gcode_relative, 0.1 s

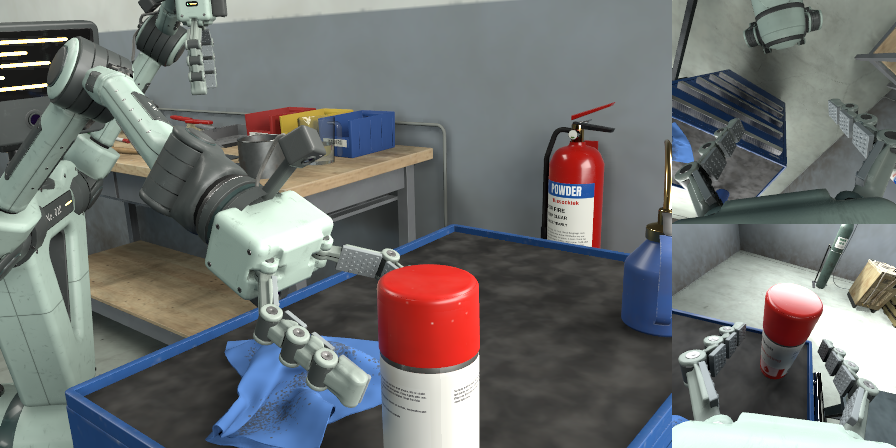R 630 -776 121, 67 -61 -42, -67 -74 0, 104. L 405 -36 245, 0 0 -100, 0 100 0, 116. Camera 576 -1196 331, 3 96 -27, 100 -4 -6

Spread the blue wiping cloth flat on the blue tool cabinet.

T1 G91 G1 X-8.6 Y7.5 Z6.1
